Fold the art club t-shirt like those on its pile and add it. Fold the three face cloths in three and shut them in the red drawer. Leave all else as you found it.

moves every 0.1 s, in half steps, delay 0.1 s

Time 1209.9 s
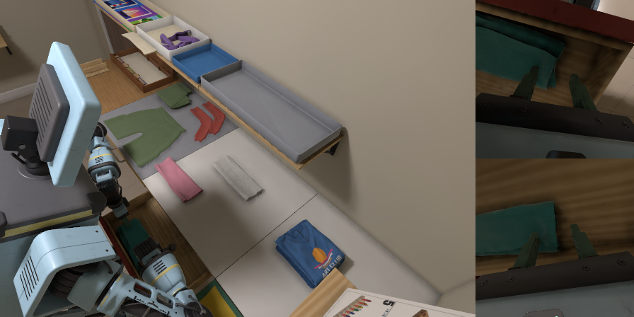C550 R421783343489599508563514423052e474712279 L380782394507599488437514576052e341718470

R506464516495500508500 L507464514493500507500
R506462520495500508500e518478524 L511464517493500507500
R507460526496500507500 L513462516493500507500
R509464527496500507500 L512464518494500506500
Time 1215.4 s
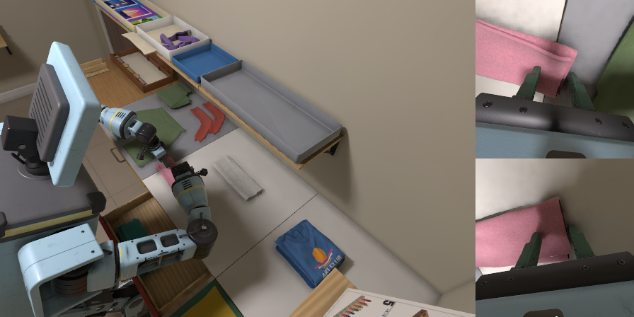C550 R453766421506598521564512424047e473703336 L415767464521598502438512577047e331695481

R499508502 L503506499
R501506503 L503506499
R502506501 L500508500
R500506500 L500508500
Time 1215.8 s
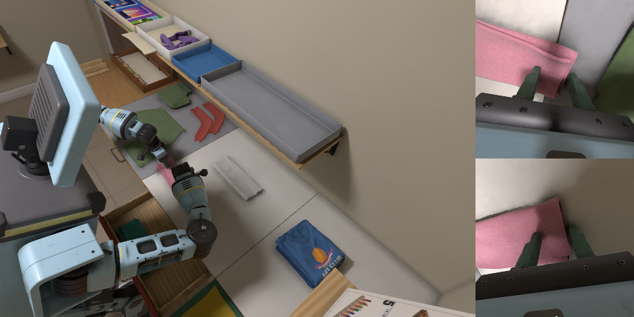C550 R453768421506598521564512424047e473704337 L416768464521598502438512577047e331695481

R500506500
hold
R502504501
R502506501 L502506501
L502506501500500500500
hold
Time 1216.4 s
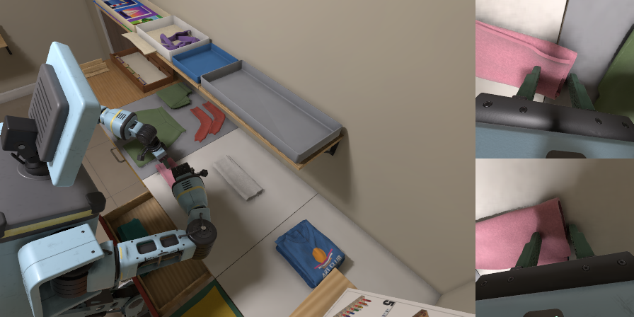C550 R453768421506598521564513424047e473704337 L416768464522598502438512577047e331695481

hold
R499504502500500500494 L500504500500500500494
R498504503 L501506498
R498504503498500499493 L502506497501500503490
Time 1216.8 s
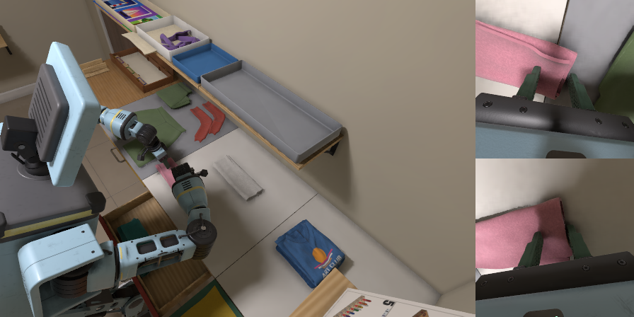C550 R452768421505598521564513424041e473704337 L416768464523597501438513578041e331696481

R498504503 L502506497
R498506503498502499494 L501506498502498501492
R498506503 L502506497
R499506502498500499494 L500506500501500503494
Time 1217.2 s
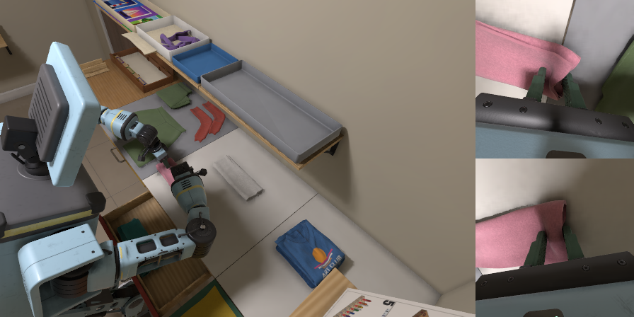C550 R452768422506598521563513424029e472704338 L417768463522597502438513577029e332696481

R498506503 L501506498
R501506503498500499493 L501508498502500501493
R498506503 L501506498
R499508502497500501493 L501506498501500503492
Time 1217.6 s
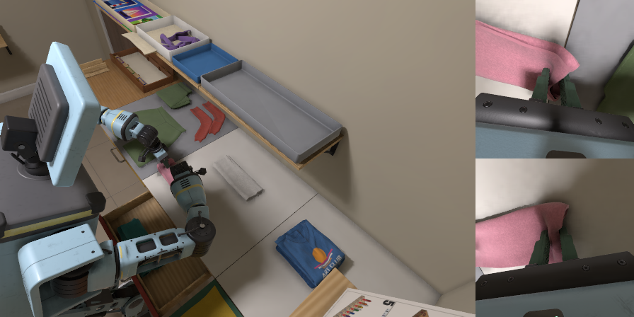C550 R451768423506597522564513424018e472704339 L418768462523597502438513577019e333696480

R498506503 L502508497
R499506502498500499492 L502508497499500502493
R498506503 L502506497
R498508503498500499494 L502508497500500500494
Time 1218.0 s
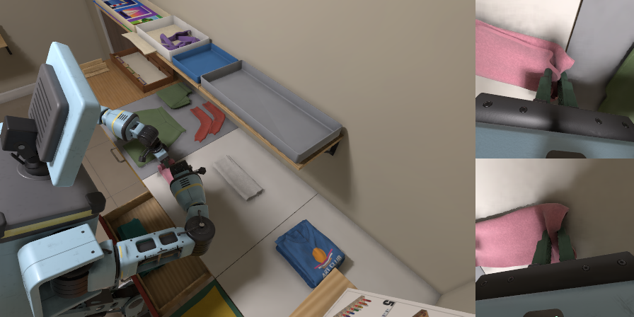C550 R450768424506598521564513424013e471704339 L418767462522598501438513577012e334696480

R498508503500500500494 L502506497502500501494
R498506503499500502494 L502506497502500501494
hold
hold
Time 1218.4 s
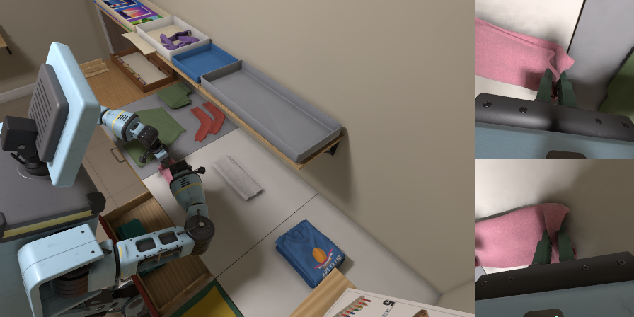C550 R450767424505598521564513424012e471704340 L419767461522598502438512577010e334696480

hold
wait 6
R499494497501500503500 L497494498496500499500
R496482495 L495482497493500500500
R496474495501498506500 L495476497493502500500
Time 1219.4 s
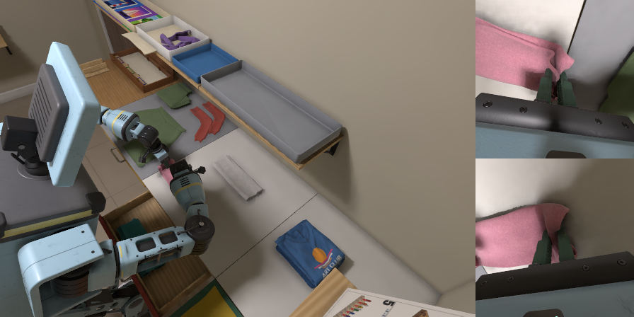C550 R450767424505598521564514424011e471704340 L418767461522597501438513577010e334696480

R496470495503498507500 L495470497493502500500
R496470495503498507500 L494470498493500500500
R498474496501500506500 L494474498493500500500
R499484497 L498484499496502499500
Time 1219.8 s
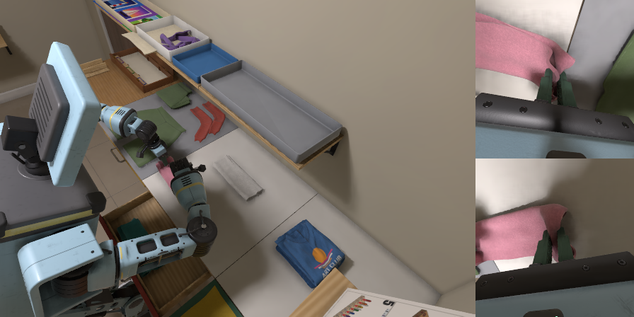C550 R449760423500597523564518425010e474702337 L417760460522597495438518577010e331693481

R500494500 L501494498
hold
R500500500 L500500500
hold
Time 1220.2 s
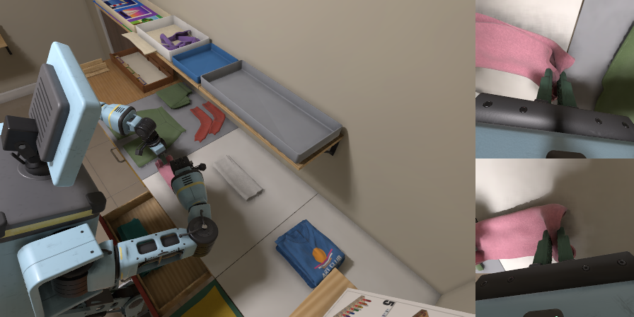C550 R449759423499597523563518425010e474701337 L417758460523597494439519577010e331693481

hold
hold
R501502498
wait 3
R497498493 L497498493
R495496485 L495496485
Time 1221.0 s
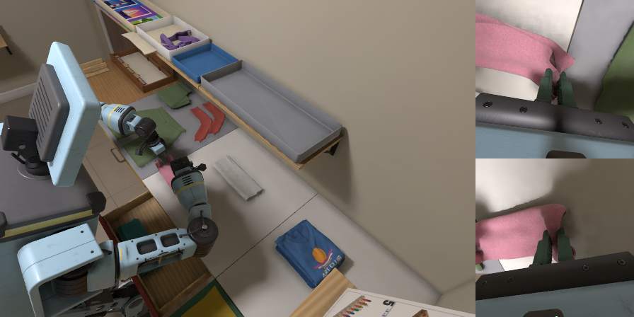C550 R449759423499597523563518425010e474701337 L417759460523597494439519577010e330693481

R494494477501500503500 L494494480497500501500
R494494472 L492494476
R491494470498498503500 L489494469498500503500
R489494466498498503500 L487492465498500503500
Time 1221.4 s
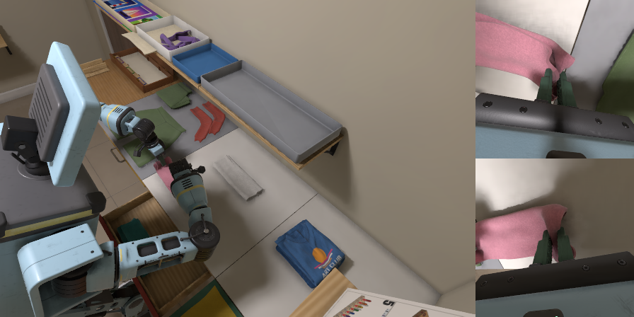C550 R448758418498597523563519425010e476701333 L416757456522597493439520577010e330693482

R486494460 L486492460
R486494455499500504500 L485492457497502501500
R486494452 L486494455496502502500
R486494455498500503500 L487494454496500502500
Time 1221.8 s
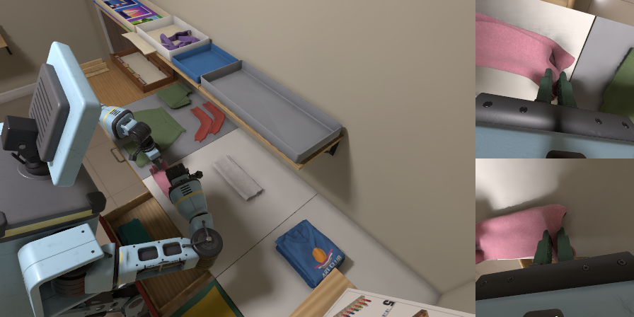C550 R445756410496597523563520425010e478702327 L413756447521597491439520577010e330693481

R485496454498500503500 L487498454496500502500
R485498454497498505500 L487498454496500502500e513500499
R486498452 L487498454
R487498454498500503500 L487498454498502503500
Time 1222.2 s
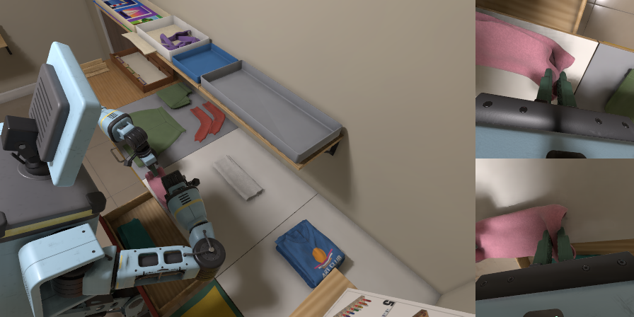C550 R442755400493597521563521425010e480702319 L410755437519597489439521576010e332694481

R487500451498500503500 L488502449498502503500
R488502449498500503500 L487504446496500502500
R487504446498500503500e505494456 L487502446496500502500
R487504444498498503500 L487502446
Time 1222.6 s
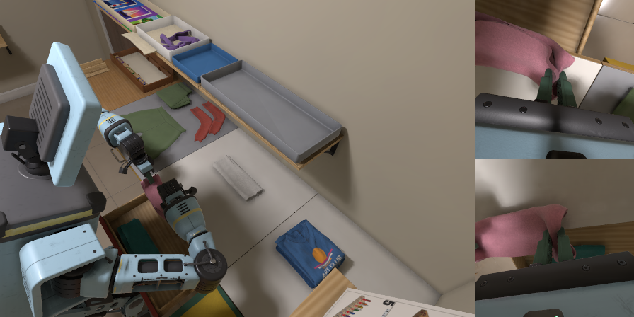C550 R439755389491598520562521425010e481702310 L407755426518598487438521576010e336695480

R486506445498498503500 L487504446498502503500
R486508448 L487508446
R488508449498500503500 L490508450498500503500
R488506452 L489508455
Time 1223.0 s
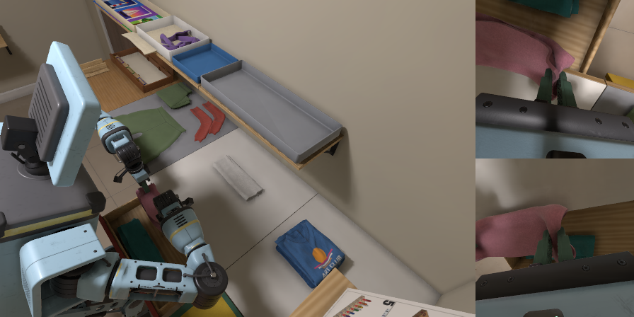C550 R436756377489598519563522425010e481701301 L405756415516598486439521576010e342698478

R490508460496500502500 L489510462496500502500
R492512468 L491512473
R494516477 L493516481500500500500
R495518482503500499500 L495520485502500497500
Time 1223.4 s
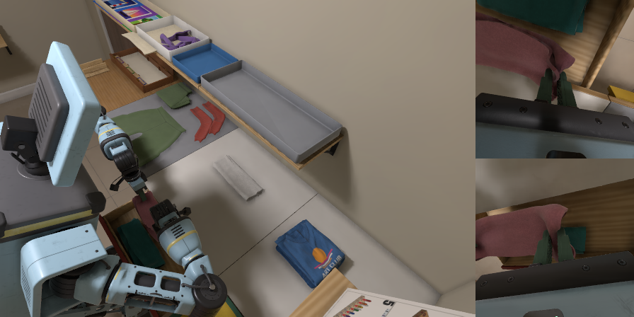C550 R434758368487598517562521425010e481702293 L403758407514598484438521575010e346702475

R495530485505500496500 L499530487503500495500
R497542486503500495500 L499540490503500495500
R499550490504500493500 L498550492506500494500
R500554493506500494500 L500554493506500494500
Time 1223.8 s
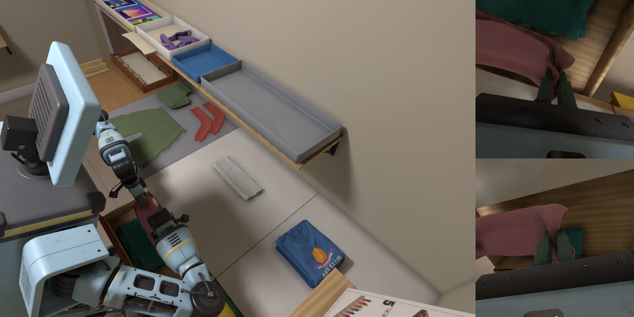C550 R433765365490598519563521425010e479705289 L402765404517598486438521576010e347707473

R502556494506500494500 L501554496504500493500
R502552497504502493500 L500550500504500493500
R504544501504502493500 L502544504506498494500e501518491
R505538503503500492500 L506538506508498495500
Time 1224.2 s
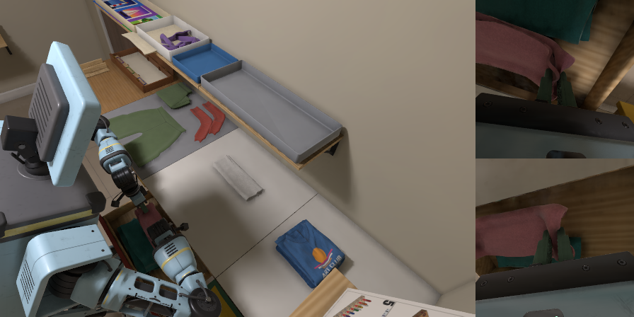C550 R433777364494597522563521425010e476710287 L402776403521597490439521577010e346713471

R508532505503500492500 L510532507507498497500
R510524507503502492500 L510526507507500497500
R508520505502502494500 L508520505507500497500
R507516507501500496500 L507516504
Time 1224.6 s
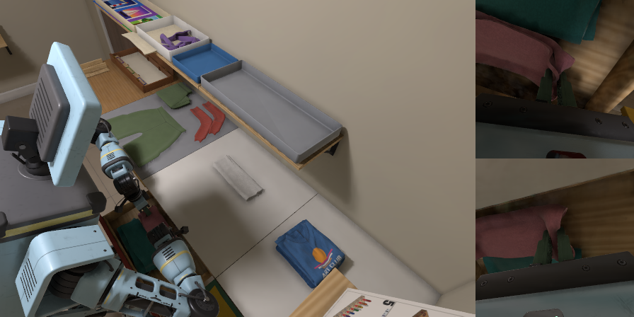C550 R435784365500597525564519425010e475714287 L404784404524597495439519577010e347716469

R504510505
hold
hold
L500500500
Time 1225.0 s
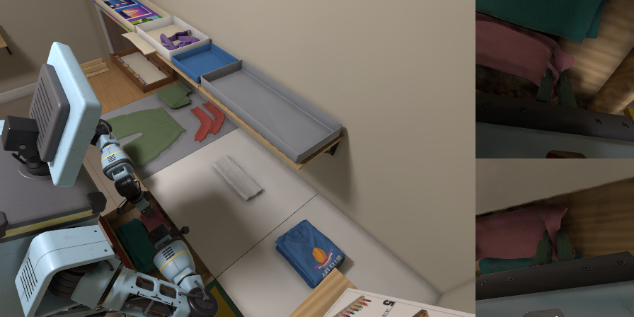C550 R436786366501597525564518425010e474715288 L405786405524597497439518577010e348717468

R502500501 L502502501503500499500
R506502506499502497500 L505504503504500501500
R511506512499502494500 L510508507504500501500
R511510512499502494500e501500520 L510510507504500501500
R508510510498500496500e502500518 L507514507504500501500
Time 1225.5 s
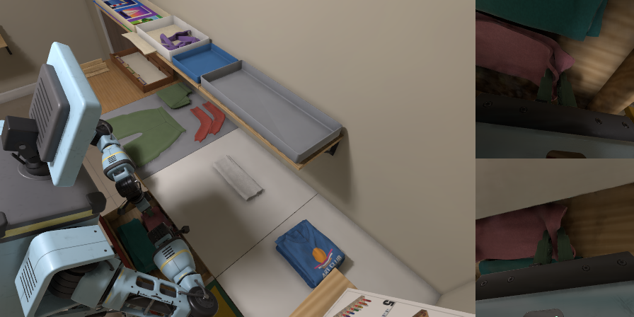C550 R437787367503597524564517425010e474716290 L406787405524597499439516577010e349717467

R505512508498500496500 L505516503504500501500
R502516504 L503516499503500502500
L503508499
R500504500 L500504500
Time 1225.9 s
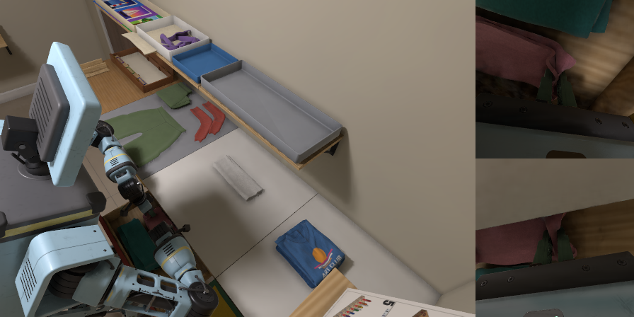C550 R438789369506597523564514424010e474717293 L407790406524597502439514578010e350718466

hold
hold
R500502500500500500504 L499502502502498501504
R500502500500500500514 L499502502500498500515
R501502498 L501502503
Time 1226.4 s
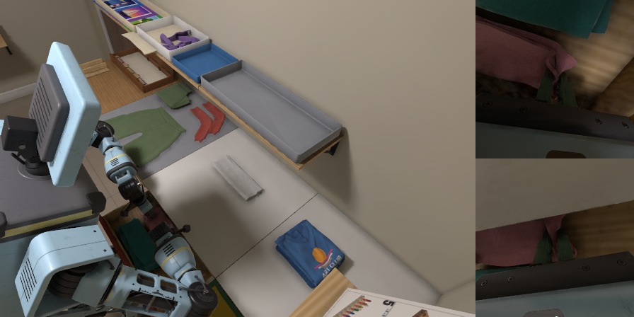C550 R438790369506597523564514424010e474717292 L407790406523597502438513578019e350718466

R501502498499500502513 L499500504
R502500497 L496498507500500500497
R504500493500500500524 L495498508500500500510
R505500492 L493498510
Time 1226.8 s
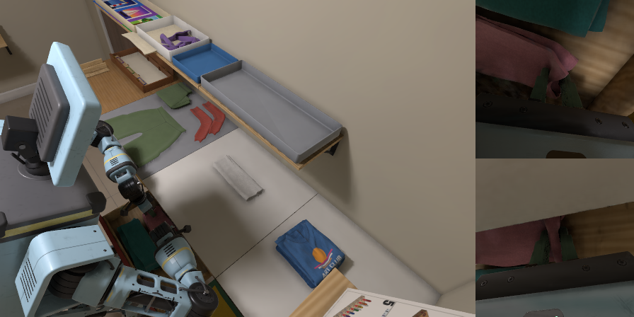C550 R439790368506597523564514424024e474716292 L407790407523597502438514577022e349718466

R509498489500500500516 L491498511500500500519
R512498486 L490498512
R510498488498500499506 L490498512500500500506
R509498489 L490498512
